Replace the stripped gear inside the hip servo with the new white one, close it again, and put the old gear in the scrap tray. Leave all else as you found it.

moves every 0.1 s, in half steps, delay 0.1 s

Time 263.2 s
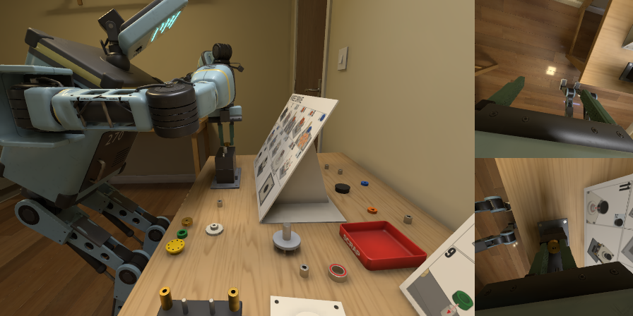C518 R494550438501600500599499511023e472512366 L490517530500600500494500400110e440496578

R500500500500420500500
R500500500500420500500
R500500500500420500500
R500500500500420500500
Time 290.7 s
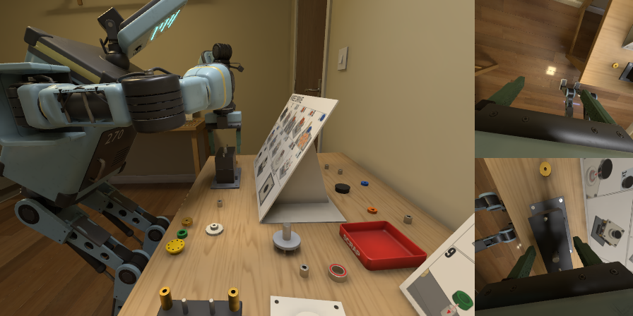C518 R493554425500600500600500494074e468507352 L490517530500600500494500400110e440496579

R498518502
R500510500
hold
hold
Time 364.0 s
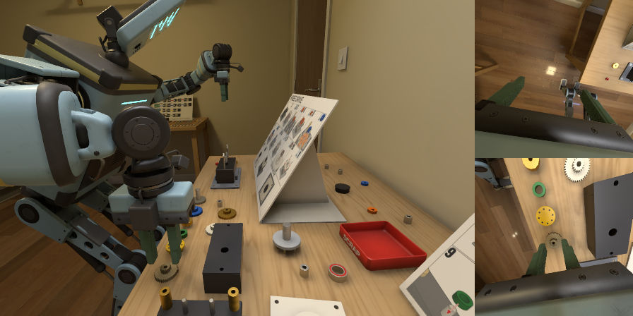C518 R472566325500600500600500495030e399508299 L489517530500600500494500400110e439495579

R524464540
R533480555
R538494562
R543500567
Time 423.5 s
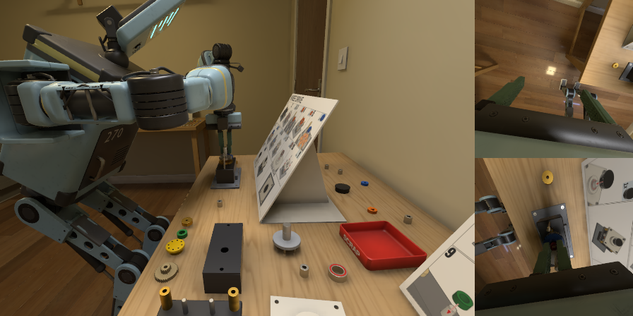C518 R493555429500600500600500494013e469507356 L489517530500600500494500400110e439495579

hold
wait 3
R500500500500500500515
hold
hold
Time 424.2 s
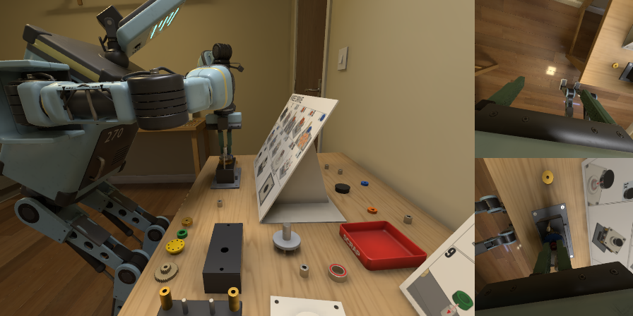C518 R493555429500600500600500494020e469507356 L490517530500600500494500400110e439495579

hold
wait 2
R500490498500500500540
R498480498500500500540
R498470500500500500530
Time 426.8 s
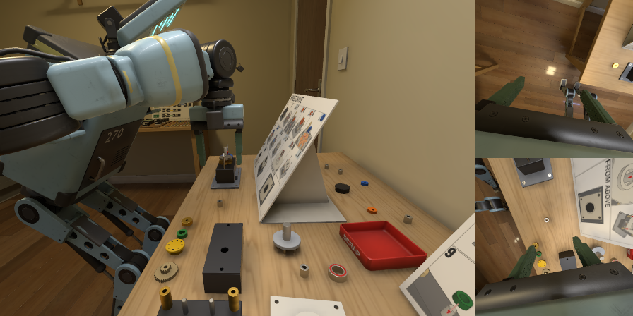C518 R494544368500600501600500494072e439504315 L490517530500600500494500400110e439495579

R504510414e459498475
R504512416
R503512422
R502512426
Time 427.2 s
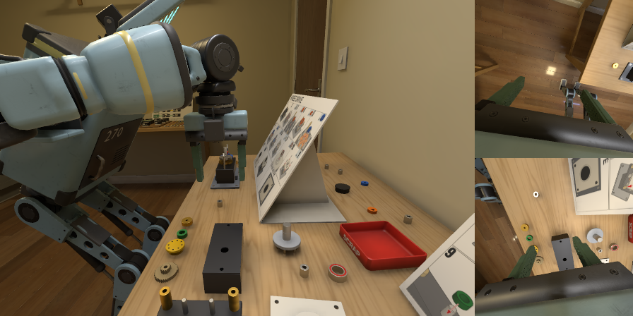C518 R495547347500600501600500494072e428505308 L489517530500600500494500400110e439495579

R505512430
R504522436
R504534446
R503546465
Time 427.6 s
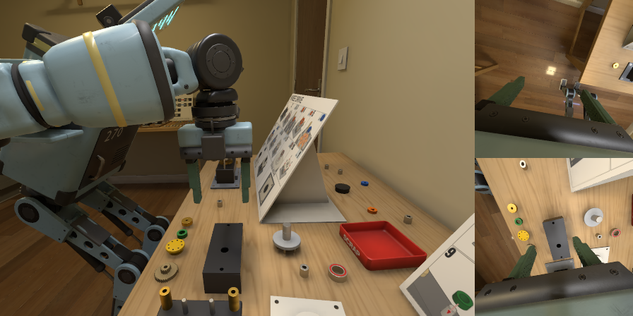C518 R496550334500600501600500494072e425506306 L489517530500600500494500400110e439495579

R503552481
R503552493
R502550498
R500544502
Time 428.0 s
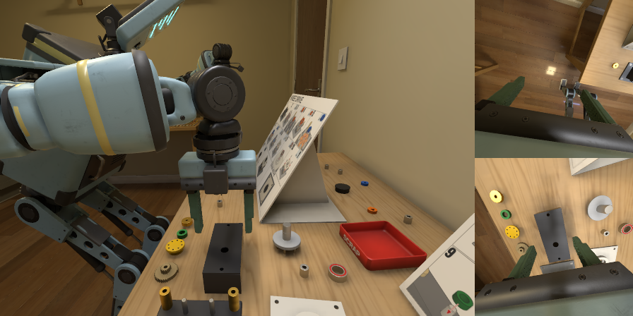C518 R497560329500600501600500494072e423509306 L490517530500600500494500400110e439495579

R498536502
R498528502
R498522502
R500512502
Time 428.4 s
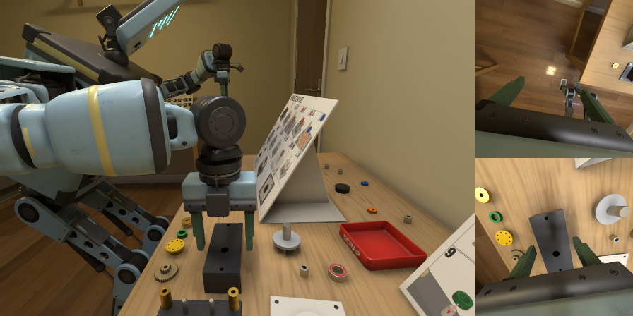C518 R496569329500600500600500494072e423512306 L490517530500600500494500400110e439495579

hold
hold
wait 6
R500502498
R502506498
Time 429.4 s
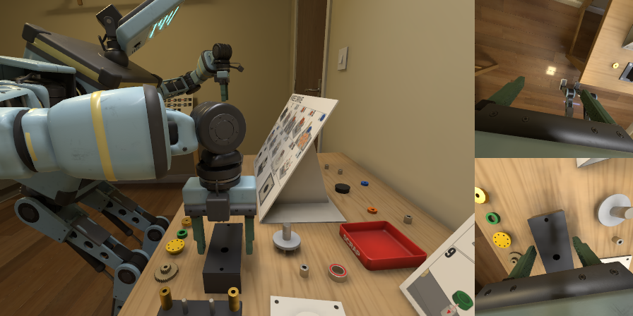C518 R496570329500600500600500494072e423512306 L490517530500600500494500400110e439495579

R502508498
R502508498
R500508498
R500506500
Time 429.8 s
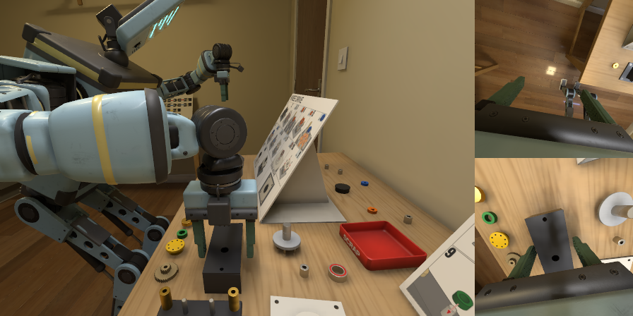C518 R497572328500600500600500494072e423513306 L490517530500600500494500400110e439495579

hold
R502500500
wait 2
R500500500
hold
R500500500500500500460
R500500500500500500460
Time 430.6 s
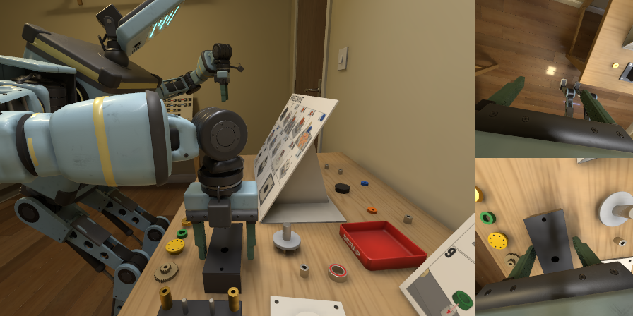C518 R497572328500600500600500494072e423513306 L490517530500600500494500400110e439495579

R500500500500500500460e500492498
R500500500500500500460
R500500500500500500490
R500500500500500500490
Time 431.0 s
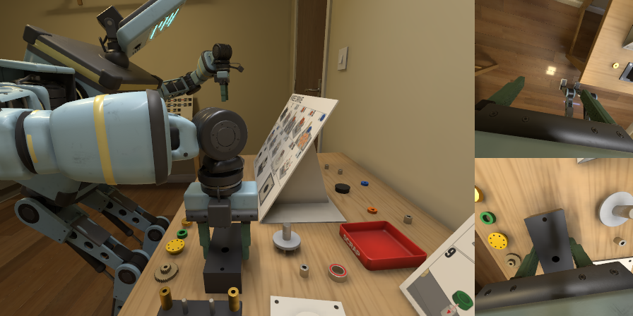C518 R497572328500600500600500494056e423512306 L490517530500600500494500400110e439495579

R500500500500500500490
hold
R500500500
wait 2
R500492500
R498484498
R500474500
R500468502
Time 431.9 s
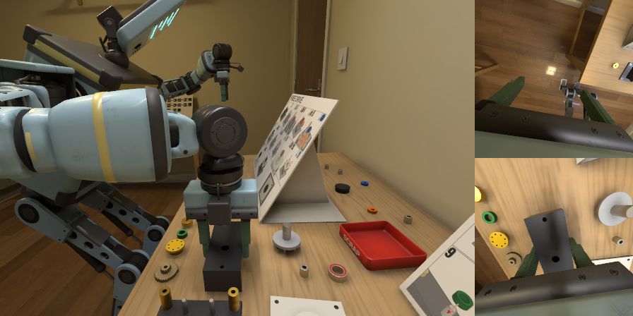C518 R497570328500600500600500494056e423511306 L490517530500600500494500400110e439495579

R500464502
R500460500
R500456498
R502452498
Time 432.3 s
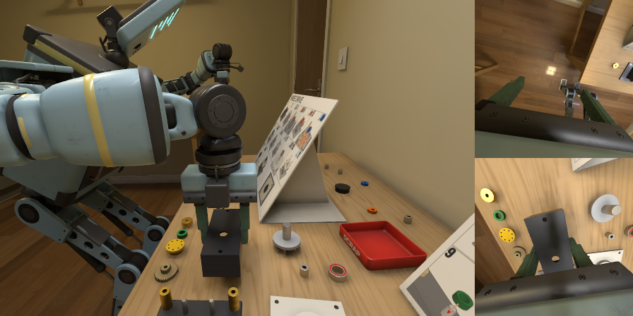C518 R497563328500600500600500494056e423510306 L490517530500600500494500400110e439495579

R500448500
R499444504
R499444515
R499446527
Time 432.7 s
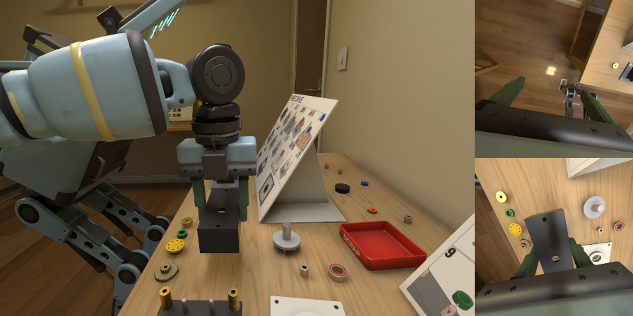C518 R497552328500600500600500494056e423507306 L490517530500600500494500400110e439495579

R498454541
R498464555
R496480566e523486512
R493490571
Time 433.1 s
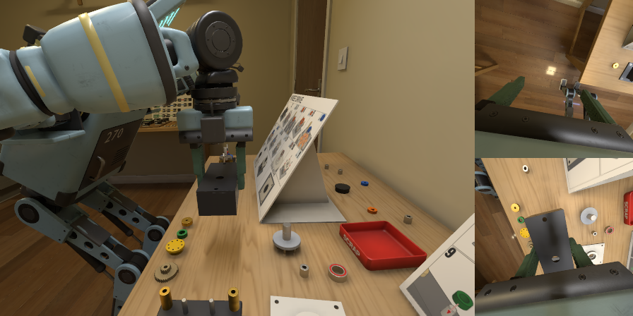C518 R496542337500600500600500494056e427504307 L489517530500600500494500400110e439495579

R493492573
R493494573
R496492576
R497494580
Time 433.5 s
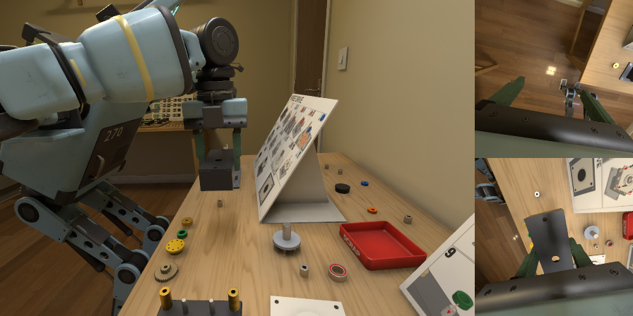C518 R495540353500600500600500494056e432503311 L489517530500600500494500400110e439494579

R495494580
R493494579e538490527
R492494577e538488529
R494496576e541492535
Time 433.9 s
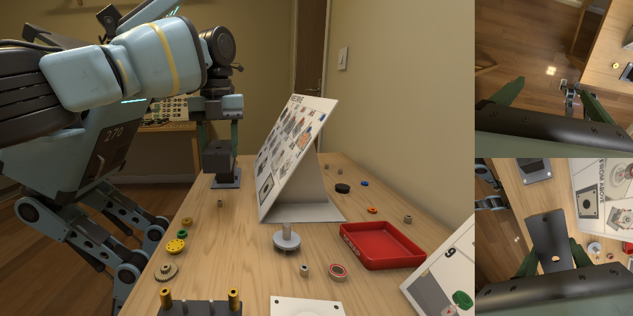C518 R493539370500600500600500494056e441502316 L490517530500600500494500400110e439495579

R496496576
R498494574
R499498571
R501498571
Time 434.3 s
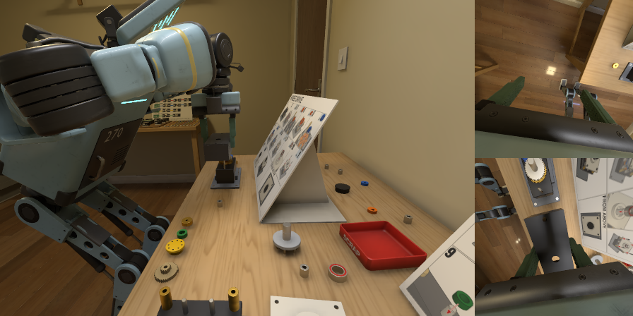C518 R492538386500600500600500494056e450500324 L490517530500600500494500400110e439495579

R501498571
R501498569
R502500563
R503502558e526490542
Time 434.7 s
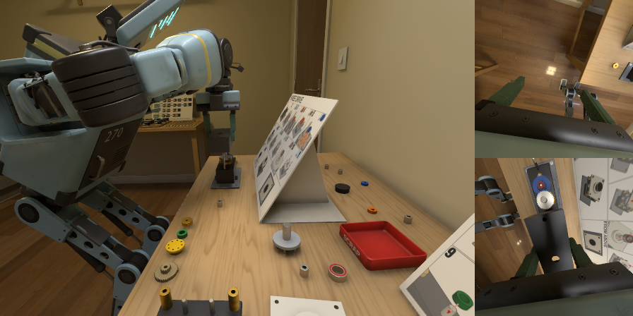C518 R492537402500600500600500494056e458500335 L490517530500600500494500400110e439495579

R501500557
R501498557
R505500556
R506500552
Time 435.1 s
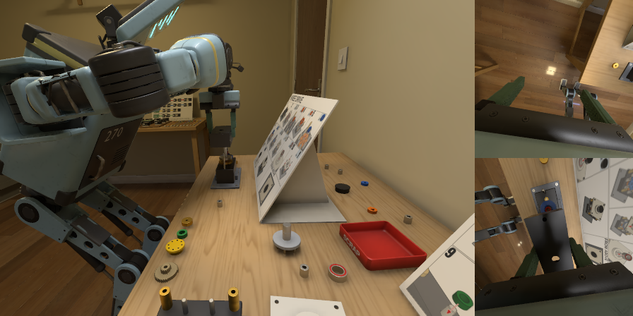C518 R492537414500600500600500494056e464498344 L489517530500600500494500400110e439495579

R504510540
R501522528
R499530515
R497528505
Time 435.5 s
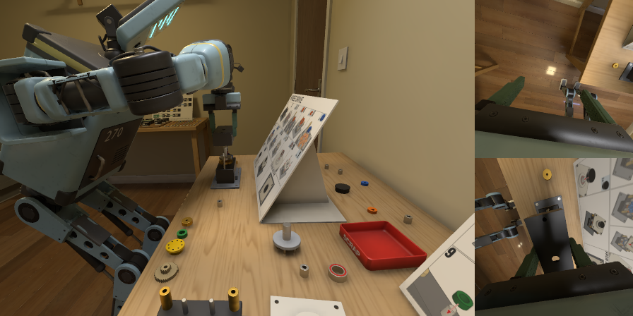C518 R493540424500600500600500494056e467499352 L490517530500600500494500400110e439495579

R498526500
R500520500
R500510502
hold
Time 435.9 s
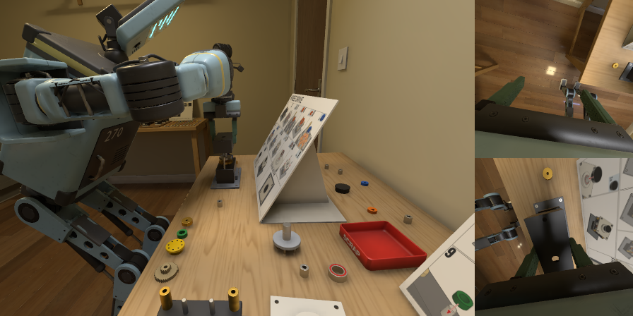C518 R493545424500600500600500494056e467502352 L490517530500600500494500400110e439495579

R500500500
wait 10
R500502500
hold
R500502500
R500504500
R500508500
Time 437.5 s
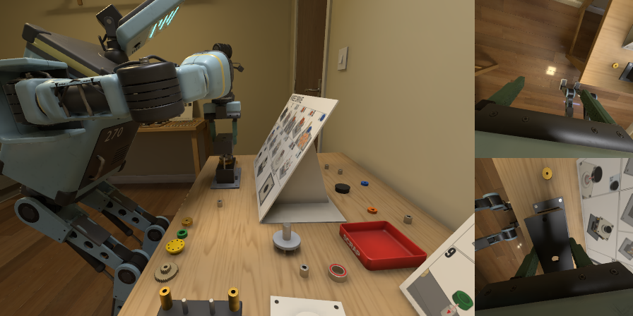C518 R493546424500600500600500494056e467502352 L490517530500600500494500400110e439495579

R500508500
R500506500
R500506500
R500508500
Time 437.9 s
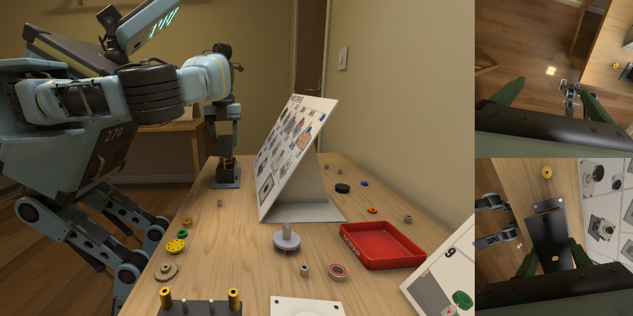C518 R493548424500600500600500494056e467503352 L490517530500600500494500400110e439495579

R500510500
R500510500
R500510498
R500510498
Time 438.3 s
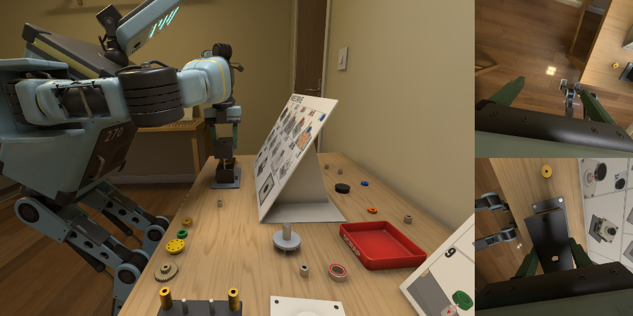C518 R493550424500600500600500494056e467504352 L490517530500600500494500400110e439495579

R500512498
R500512500
R500512500
R500510500
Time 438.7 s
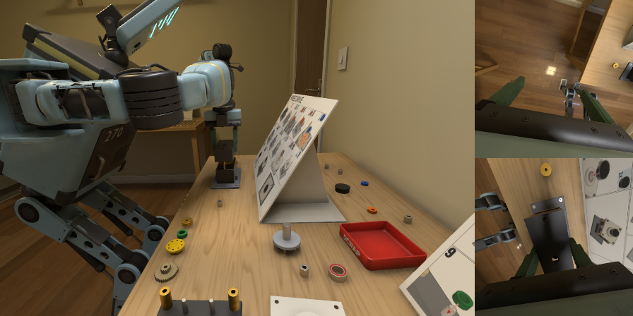C518 R493552424500600500600500494056e467506352 L490517530500600500494500400110e439495579

R500510500
R500510500
R500510500
R500510500
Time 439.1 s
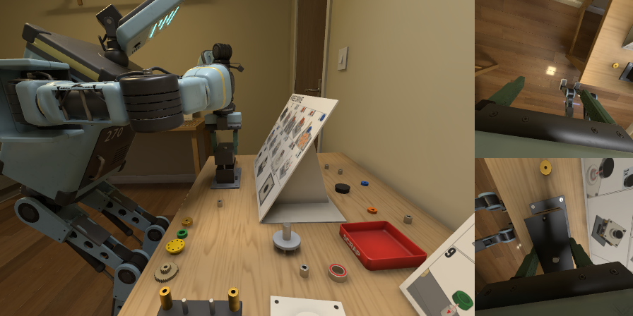C518 R493554424500600500600500494056e467507352 L490517530500600500494500400110e439495579

R500510500
R500510500
R500508500
R500508500
